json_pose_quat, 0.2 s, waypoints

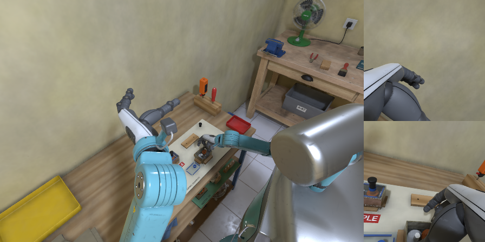R 444 -266 100, 25 29 -92, 75 -66 0, 48, tips 15 4 125, 15 89 125, 6 44 74. L 449 62 705, 16 -98 -8, -99 -17 2, 96, tips 15 12 123, 21 -106 124, 4 -106 125. Base. Camera 198 357 1021, 35 -60 -72, -88 -48 -3
{"right": {"position": [0.444, -0.266, 0.100], "rotation": [0.080, -0.895, -0.402, -0.178], "gripper": 0.048, "thumb": [0.015, 0.004, 0.125], "index": [0.015, 0.089, 0.125], "middle": [0.006, 0.044, 0.074]}, "left": {"position": [0.449, 0.062, 0.705], "rotation": [0.444, 0.565, -0.469, 0.513], "gripper": 0.096, "thumb": [0.015, 0.012, 0.123], "index": [0.021, -0.106, 0.124], "middle": [0.004, -0.106, 0.125]}, "base": [0.000, 0.000, 0.000]}

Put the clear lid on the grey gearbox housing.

{"right": {"position": [0.447, -0.251, 0.094], "rotation": [0.067, -0.872, -0.468, -0.127]}, "left": {"position": [0.448, 0.062, 0.704], "rotation": [0.444, 0.565, -0.468, 0.514]}}
